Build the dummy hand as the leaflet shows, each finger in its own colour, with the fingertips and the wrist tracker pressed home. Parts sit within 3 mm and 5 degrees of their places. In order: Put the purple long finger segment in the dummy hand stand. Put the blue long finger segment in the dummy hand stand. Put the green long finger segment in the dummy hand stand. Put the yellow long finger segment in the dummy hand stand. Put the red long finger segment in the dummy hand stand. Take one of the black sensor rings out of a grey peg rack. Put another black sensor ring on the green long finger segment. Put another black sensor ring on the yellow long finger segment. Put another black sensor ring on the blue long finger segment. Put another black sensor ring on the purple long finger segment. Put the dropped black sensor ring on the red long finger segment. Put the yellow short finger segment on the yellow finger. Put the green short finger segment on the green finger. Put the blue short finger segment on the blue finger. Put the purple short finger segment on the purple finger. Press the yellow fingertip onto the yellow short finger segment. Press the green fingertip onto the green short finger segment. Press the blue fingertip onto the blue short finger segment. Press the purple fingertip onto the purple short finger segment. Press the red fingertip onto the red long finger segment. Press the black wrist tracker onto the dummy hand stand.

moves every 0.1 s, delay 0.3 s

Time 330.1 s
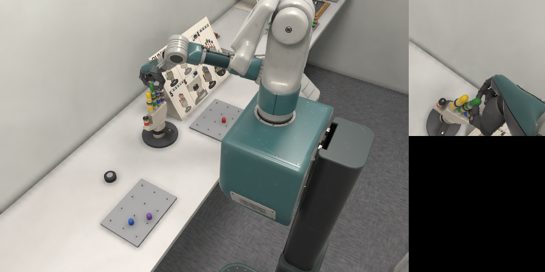C546 R453701506496600502415496553005t517532607i518559608m507545563r490543556l478542551e556675491

R501501499
R501502499
hold
hold
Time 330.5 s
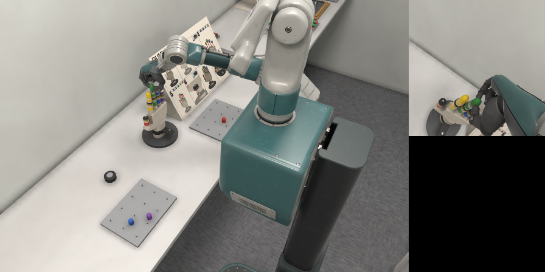C546 R453702506496600502415496553005t517532607i518560608m507545563r490543556l478542551e556675491

hold
Rt500506497i502490495m500500501l500500501
R501501498t501511494i503486491r500500501
R500502498t501512494i503485491
R500503498t501513494i503484491m500500499r500501500l501500500
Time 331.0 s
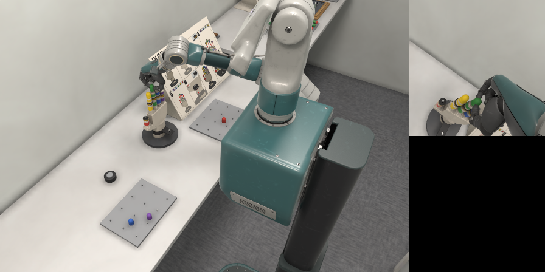C546 R453702506496600502415496553005t517532607i518560608m507545563r490543556l478542551e556675491

R500504497
R500506497
R501507497r500500499l500500499
R501508498
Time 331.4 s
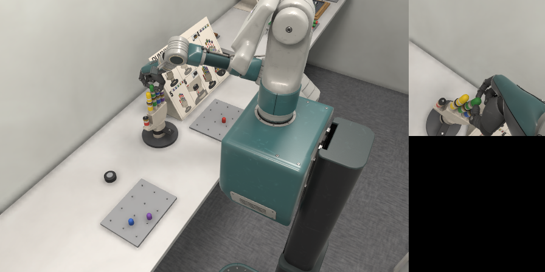C546 R453703506496600502415495553004t517533606i519559608m507545563r490543557l478542552e556675490

R501509498
R501508498
R501507498
hold
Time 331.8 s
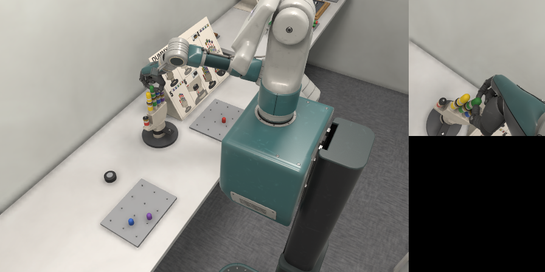C546 R453704506496600502415495553004t517533606i518559608m507545563r490543556l478542551e557676490

hold
R501505497
R501503497
R501501497
R501499497
R501498497
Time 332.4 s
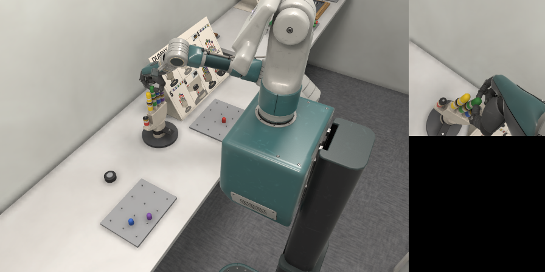C546 R453704506496600502415495553004t517533606i518559608m507545563r490543556l478542551e557676490

R501497497
R501496497
hold
hold
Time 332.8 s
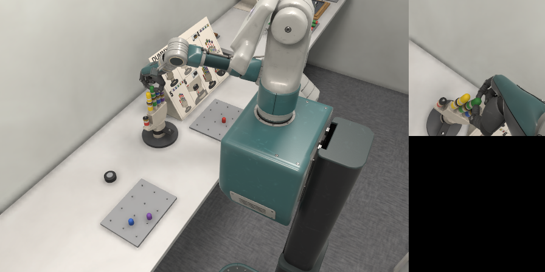C546 R453704506496600502415496553004t517533606i518559608m507545563r490543556l478542551e557676490

Rt501506497i502491495
Rt500499500i500499500
Ri500501500
Rt500498500i500502500
Rt500498500i500501499
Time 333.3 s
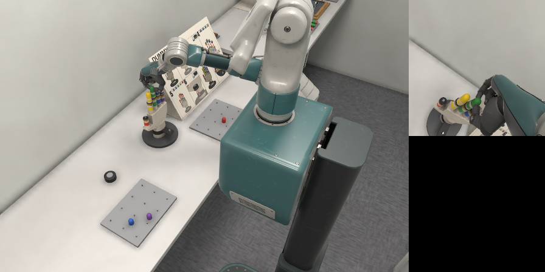C546 R453704506497600502415496553004t517533607i519560609m507545563r490543556l478542551e557675490

Rt500497500i500502499
R500499499t500492501i499509498m500499504r500499504l500499503
Rt500494501i499510498m500498507
Rt500496499i499505499m500499509r500498507l501498506
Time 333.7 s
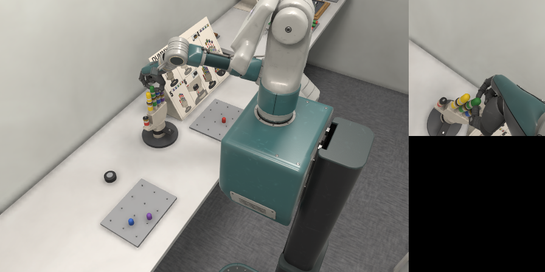C546 R453703506496600502415496553008t517530607i518563609m507545563r490543556l478542551e557675490

Rr500500504l501499503
Rm500501504r500501503l500500503
Ri500499500m500500502r500500502l500500502
hold
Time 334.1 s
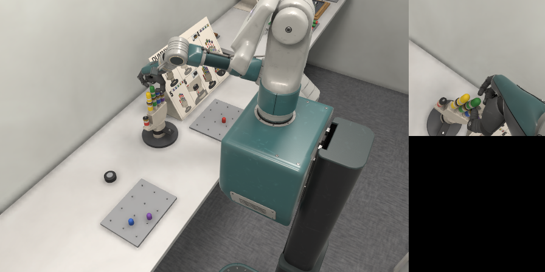C546 R453703506496600502415496553018t517524607i517571607m507543569r490542560l478540554e557675490

Rm500500501
Rr500499501l500500501
R500497499
R500494499r500499501
R500489499r500500501l501499501
R500483498r500500501
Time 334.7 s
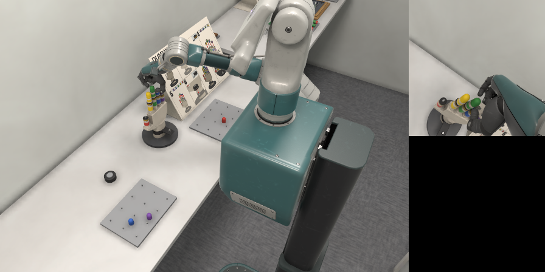C546 R453703506496600502415496553017t517524606i517570608m507543574r490541564l478540558e557675490

R500479493
R499479483499500499500
R498485472
R497494463499500499500
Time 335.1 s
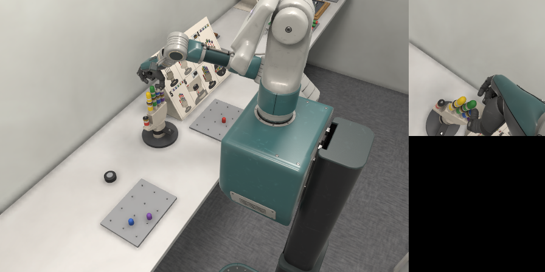C546 R453698506496600502415496553018t517524606i517570608m507544574r490540566l479539559e556674491

R497503459499500498500
R496508459
R495512460
R494517461500500499500e489512492
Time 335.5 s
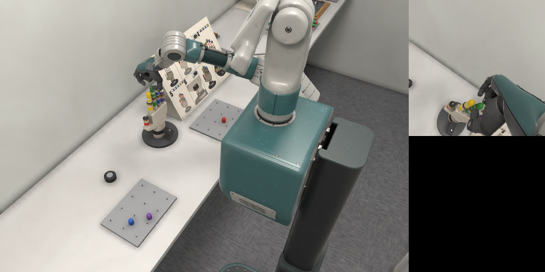C546 R452693496497600501415497553018t517524606i517570608m507544574r490540566l479539560e552674491

R494520462
R495521464
R496522463
R496522463
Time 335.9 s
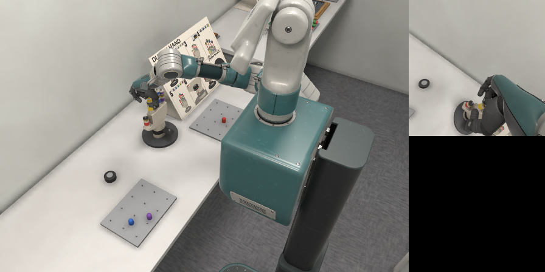C546 R450699477499600500415499553018t517524606i517570608m507544574r490540566l479539560e546679488

R496522463
R496522464
R495522464
R495521464
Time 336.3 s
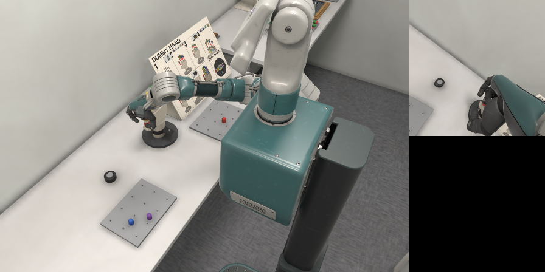C546 R448709462499600500415499553018t517524606i517570608m507544574r490540566l479539560e542687482

R495521464
R495522464
R495523464e490513481
R495523463
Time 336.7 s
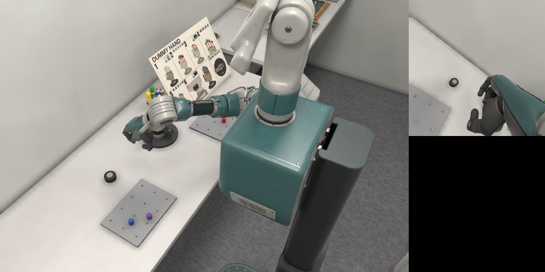C546 R446717449499600500415499553018t517524606i517570608m507544574r490540566l479539560e537694475

R495522463
R494521462
R495522463
R496522464
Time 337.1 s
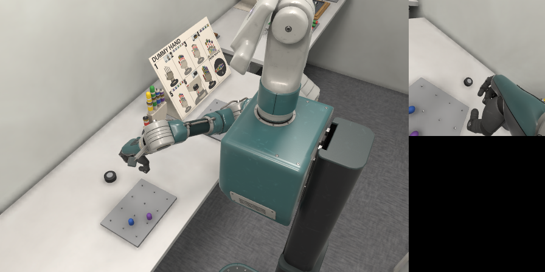C546 R444728432499600500415499553018t517524606i517570608m507544574r490540566l479539560e532700466

R496521465e491509479
R495521465
R495524469
R497529474
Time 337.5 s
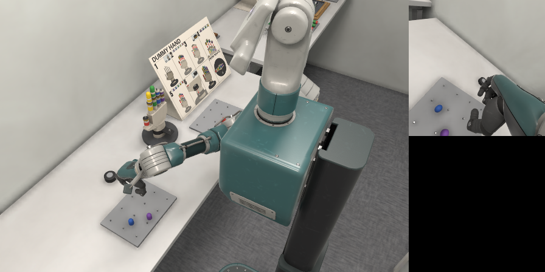C546 R442736418500600500415499553018t517524606i517570608m507544574r490540566l479539560e528706455

R498531483
R499529492
R500524497e502502498
R501518498
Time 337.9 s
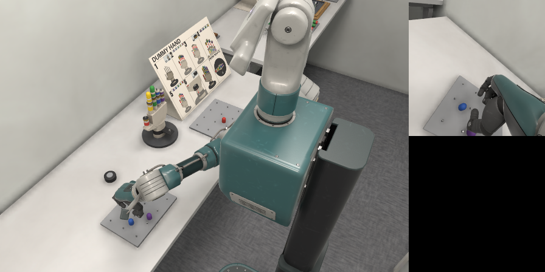C546 R440749404500600500415500553018t517524606i517570608m507544574r490540566l479539560e525710445

R501513499
R501510499
R500506499
hold
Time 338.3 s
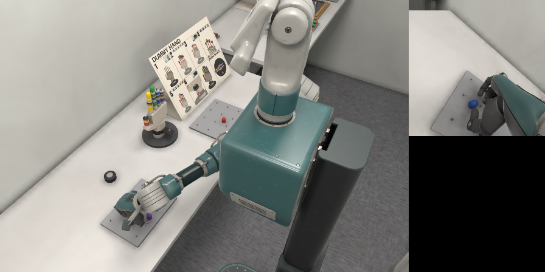C546 R440758404500600500415499553018t517524606i517570608m507544574r490540566l479539560e526711443

hold
R500499499
hold
R500500499t500505500i500495500
R500501499
Ri501495500
Ri501495500
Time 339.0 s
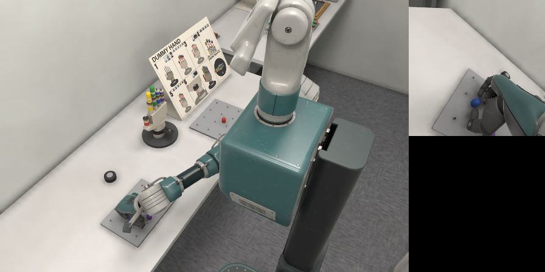C546 R440761403499600500415499553018t517524606i517570608m507544574r490540566l479539560e527712443

Rt501501500i501495500
Rt500502500i500495500
Rt500503500i500495500
Rt500504500i500495500
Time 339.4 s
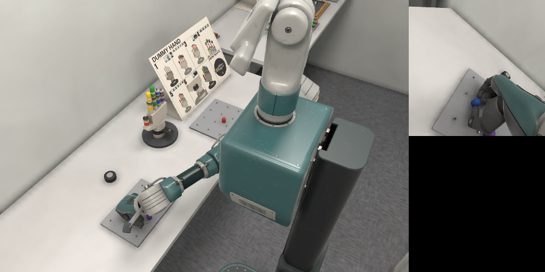C546 R440761404499600500415499553010t517529606i518564608m507544574r490540566l479539560e527712443

Rt500501499i500499499
Rt501503498i501497497m500500498r500500498l500501498
Ri501496497m500500497r500500497l501500497
Rt501504499i501495498m500500497
